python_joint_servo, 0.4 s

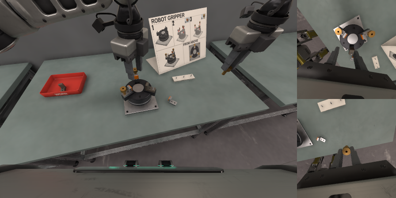R joints 95 62 -79 105 -84 104 -147, 419 -296 1069, 0 0 -100, 20 -98 0, 24. L joints 97 24 -83 103 -81 99 -36, 394 47 1063, 0 1 -100, 89 -45 -1, 45. Torso joints 435. Base. Head 0 55. Camera 112 0 1297, 57 0 -82, 0 -100 0
right.servo_j([1.652, 1.088, -1.375, 1.841, -1.458, 1.815, -2.570])
right.gripper.move(0.024)
left.servo_j([1.695, 0.411, -1.440, 1.797, -1.416, 1.727, -0.636])
left.gripper.move(0.045)
torso.move(0.435)
base.move(0.000, 0.000, 0.000)
head.move(0.001, 0.961)

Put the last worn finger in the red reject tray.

right.servo_j([1.649, 1.172, -1.363, 1.767, -1.487, 1.841, -2.619])
right.gripper.move(0.018)
left.servo_j([1.647, 0.266, -1.496, 1.668, -1.487, 1.661, -0.493])
